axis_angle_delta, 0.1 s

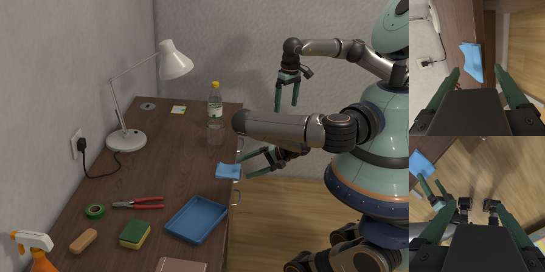R 408 49 229, 0 0 -100, 0 -100 0, 80. L 409 238 25, 61 61 -50, -36 -35 -86, 69. Camera -561 1172 950, 68 -52 -51, -60 -80 1

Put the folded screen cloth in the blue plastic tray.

right position: 0.0 0.0 0.0
left position: 1.5 1.6 -1.0; rotation: 0.79 -0.62 -0.01 1.5
